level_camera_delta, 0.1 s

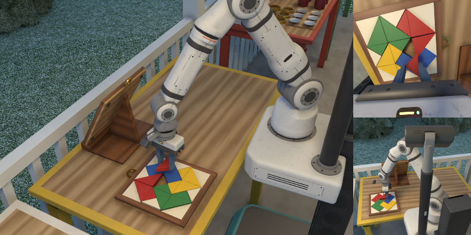R -41 886 939, 0 100 1, -83 0 56, 33. Base. Camera 960, 0 60 80, 100 1 0

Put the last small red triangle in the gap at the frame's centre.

R492507474499490500497 B500500500
